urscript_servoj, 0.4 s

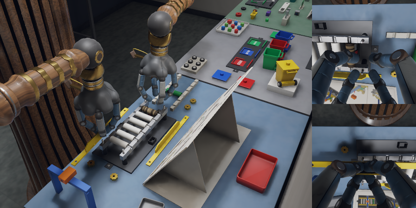R joints 54 68 -127 138 48 -84 48, 356 -140 121, 0 0 -100, 70 72 0, 5, tips 0 -12 178, 12 -1 178, -1 12 178, -12 1 178. L joints 64 55 -121 131 46 -87 32, 400 120 99, 0 -10 -99, -72 69 -7, 36, tips 0 28 179, 28 0 179, 0 -28 179, -28 0 179. Torso joints 483. Base. Camera 917 -655 827, -43 64 -63, 84 54 -3
servoj([0.9433, 1.1923, -2.2157, 2.4077, 0.8388, -1.4699, 0.8333]) # right
rq_move(249) # right
set_thumb([0.000, -0.012, 0.178]) # right
set_index([0.012, -0.001, 0.178]) # right
set_middle([-0.001, 0.012, 0.178]) # right
set_ring([-0.012, 0.001, 0.178]) # right
servoj([1.1089, 0.9652, -2.1142, 2.2871, 0.8062, -1.5227, 0.5561]) # left
rq_move(208) # left
set_thumb([0.000, 0.028, 0.179]) # left
set_index([0.028, 0.000, 0.179]) # left
set_middle([0.000, -0.028, 0.179]) # left
set_ring([-0.028, 0.000, 0.179]) # left
set_torso([0.483])
set_base([0.000, 0.000, 0.0000])

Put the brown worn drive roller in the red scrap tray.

servoj([0.9421, 1.1917, -2.2152, 2.4080, 0.8388, -1.4715, 0.8348]) # right
rq_move(255) # right
set_thumb([0.000, -0.001, 0.172]) # right
set_index([-0.002, 0.002, 0.169]) # right
set_middle([0.001, -0.003, 0.169]) # right
set_ring([0.004, -0.004, 0.168]) # right
servoj([1.0315, 0.9118, -2.0969, 2.2783, 0.7734, -1.5661, 0.6160]) # left
set_thumb([0.000, 0.027, 0.179]) # left
set_base([0.000, 0.000, 0.0003])
